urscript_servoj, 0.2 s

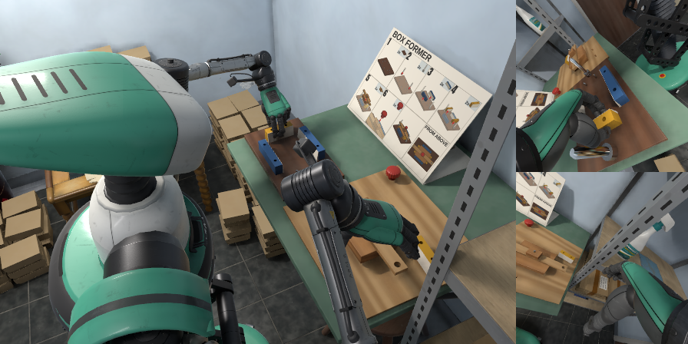R joints 83 45 -53 135 66 -111 75, 380 -104 1140, 0 0 -100, 100 0 0, 96, tips 15 -12 123, 21 106 124, 4 106 125, -13 107 122, -28 104 102. L joints 28 77 -36 55 124 -85 -114, 361 569 855, 2 -1 -100, -21 98 -2, 20, tips 15 -31 124, 23 -66 125, 6 -66 125, -10 -43 56, -22 -42 51. Torso joints 289. Base. Camera 165 -477 1743, 9 70 -71, 98 -20 -8
servoj([1.4535, 0.7839, -0.9188, 2.3612, 1.1510, -1.9457, 1.3035]) # right
rq_move(0) # right
set_thumb([0.015, -0.012, 0.123]) # right
set_index([0.021, 0.106, 0.124]) # right
set_middle([0.004, 0.106, 0.125]) # right
set_ring([-0.013, 0.107, 0.122]) # right
set_little([-0.028, 0.104, 0.102]) # right
servoj([0.4810, 1.3504, -0.6304, 0.9624, 2.1677, -1.4897, -1.9812]) # left
rq_move(201) # left
set_thumb([0.015, -0.031, 0.124]) # left
set_index([0.023, -0.066, 0.125]) # left
set_middle([0.006, -0.066, 0.125]) # left
set_ring([-0.010, -0.043, 0.056]) # left
set_little([-0.022, -0.042, 0.051]) # left
set_torso([0.289])
set_base([0.000, 0.000, 0.0000])

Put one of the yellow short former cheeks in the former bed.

servoj([0.4827, 1.3354, -0.6323, 0.9473, 2.1583, -1.4859, -1.9901]) # left
rq_move(240) # left
set_thumb([0.017, -0.054, 0.115]) # left
set_index([0.022, -0.054, 0.121]) # left
set_middle([0.006, -0.055, 0.121]) # left
set_little([-0.021, -0.042, 0.051]) # left
